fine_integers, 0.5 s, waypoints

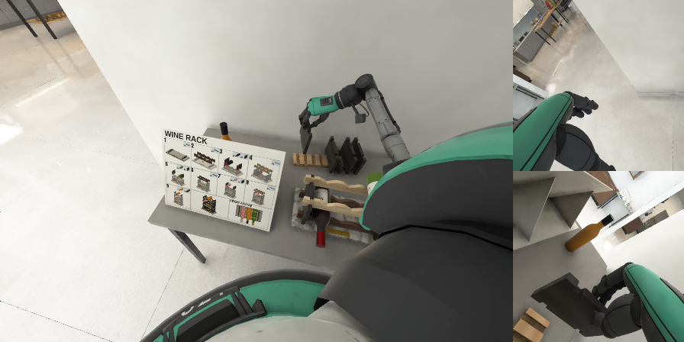R 511 -486 209, 30 2 -95, 46 87 16, 8, tips 15 35 124, 24 57 125, 6 58 125, -10 42 57, -22 41 52. L 484 355 567, 0 0 -100, -100 0 0, 96, tips 15 12 123, 21 -106 124, 4 -106 125, -13 -107 122, -28 -104 102. Base. Head -27 50. Camera 80 -35 656, 55 -29 -78, -45 -89 1
51078,-48591,20862,7197,27504,1353,778,1514,3478,12397,2401,5733,12540,595,5780,12507,-962,4167,5683,-2174,4126,5167,48399,35539,56682,22194,-22215,6,9600,1502,1199,12308,2111,-10566,12423,402,-10620,12530,-1256,-10690,12154,-2815,-10437,10222,0,0,0,-4699,8727

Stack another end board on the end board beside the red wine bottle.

49291,-47588,22108,7194,27516,1371,0,1614,4561,12065,2285,5154,12350,643,5318,12293,-1063,4259,5590,-2171,4216,5076,48372,35545,56656,22212,-22215,-1,9600,1501,1199,12308,2111,-10566,12424,402,-10620,12530,-1256,-10691,12154,-2815,-10437,10222,23,36,1,-4678,8720
